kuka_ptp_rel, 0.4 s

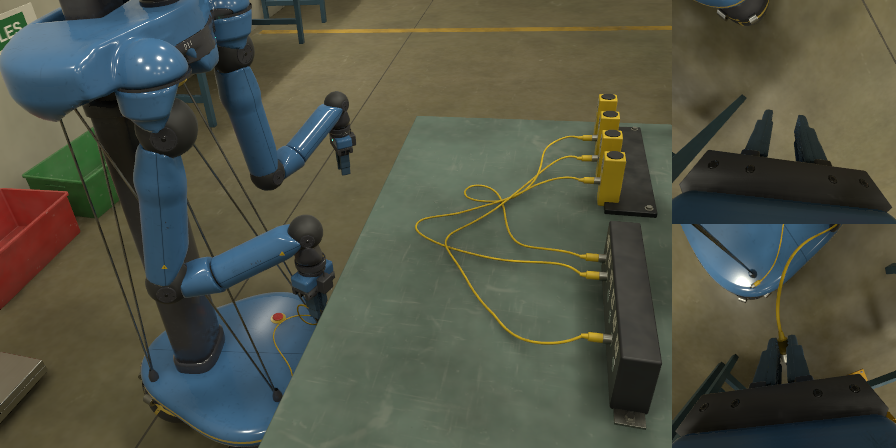R joints -15 -20 129 1 -110 46, 297 -154 583, 0 1 -100, 51 86 1, 14. L joints 56 0 113 0 -113 -32, 275 504 595, 0 1 -100, -41 91 1, 32. Torso joints 424. Base. Camera 581 -1192 1530, -17 82 -55, 99 14 -10

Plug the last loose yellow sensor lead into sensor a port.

R: PTP_REL {A1 0.93, A2 1.03, A3 1.40, A4 -0.36, A5 -2.57, A6 -1.46}
R: GRIP(6.8)
